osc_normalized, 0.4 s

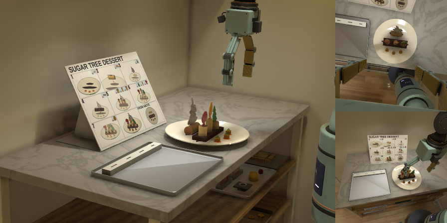R 456 67 227, 2 0 -100, -41 -91 -1, 173. Base. Camera 583 1933 608, 6 -96 -26, -100 -7 4

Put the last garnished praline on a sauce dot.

[-0.018, -0.005, 0.038, 0.000, 0.000, 0.000, -1.00, 0.000, 0.000, 0.000]
